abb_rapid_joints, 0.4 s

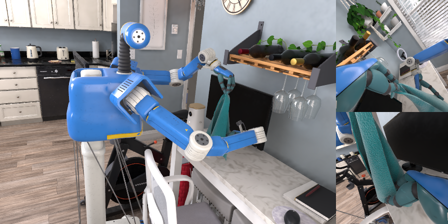R joints 42 51 -31 68 120 -91 -13, 532 -218 1075, -70 46 -55, 62 78 -14, 0, tips 15 37 126, 22 51 126, 4 50 126. L joints 83 21 -37 91 63 -77 21, 563 -161 1329, 15 -21 -97, -56 79 -26, 0, tips 17 -38 125, 21 -51 126, 3 -47 124. Torso joints 729. Base. Camera -120 -1244 1654, 30 89 -35, 95 -30 6
T_ROB_R: MoveAbsJ [42.3,51.2,-31.3,68.4,120.3,-91.4,-13.1], vmax, fine, tool0;
T_ROB_R: g_MoveTo 0.0;
T_ROB_R: Set_thumb [14.8,36.5,125.6];
T_ROB_R: Set_index [21.8,50.9,125.8];
T_ROB_R: Set_middle [4.1,49.9,126.3];
T_ROB_L: MoveAbsJ [82.6,21.1,-36.9,90.6,62.6,-76.8,21.4], vmax, fine, tool0;
T_ROB_L: g_MoveTo 0.0;
T_ROB_L: Set_thumb [17.1,-37.8,125.4];
T_ROB_L: Set_index [21.2,-51.0,125.8];
T_ROB_L: Set_middle [2.8,-47.4,124.5];
Set_torso [729.4];
Set_base [0.0,0.0,0.0];

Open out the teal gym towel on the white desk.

T_ROB_R: MoveAbsJ [39.9,54.9,-29.0,72.8,120.0,-89.1,-13.0], vmax, fine, tool0;
T_ROB_R: Set_thumb [18.9,70.2,110.7];
T_ROB_R: Set_index [18.5,28.5,115.7];
T_ROB_R: Set_middle [4.9,38.8,119.9];
T_ROB_L: MoveAbsJ [82.7,21.1,-36.9,90.8,62.6,-76.9,21.5], vmax, fine, tool0;
T_ROB_L: Set_thumb [18.7,-70.3,109.7];
T_ROB_L: Set_index [18.7,-28.9,114.8];
T_ROB_L: Set_middle [5.0,-39.0,119.3];
Set_base [-0.1,0.1,0.0];
